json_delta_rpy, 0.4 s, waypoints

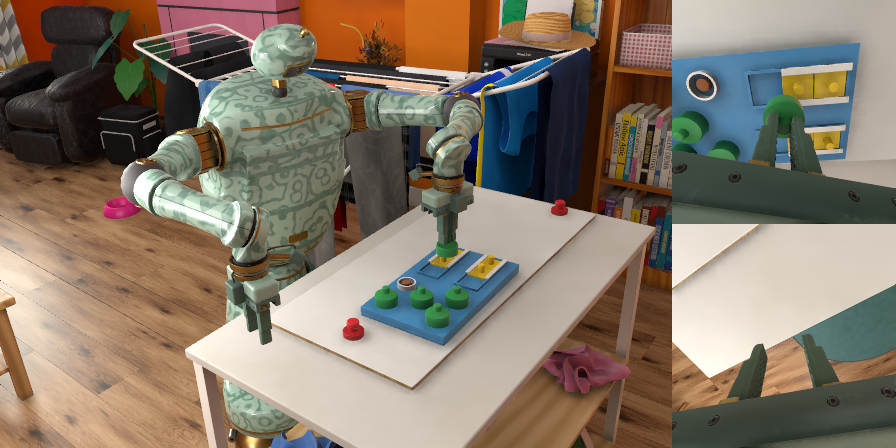R 642 -360 106, 0 0 -100, 100 -1 0, 41. L 596 138 114, -1 0 -100, 0 100 0, 14. Base. Camera 1573 -765 786, -76 48 -43, 56 83 -6

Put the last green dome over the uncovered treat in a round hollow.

{"right": {"position": {"x": 0.0, "y": 0.1, "z": 0.0}}, "left": {"position": {"x": 0.3, "y": -96.3, "z": -16.2}, "rotation": {"roll": -0.2, "pitch": -0.3, "yaw": -0.1}, "grip": 0.00}, "base": {"forward": 0.0, "left": 0.1, "turn_left": 0.0}}
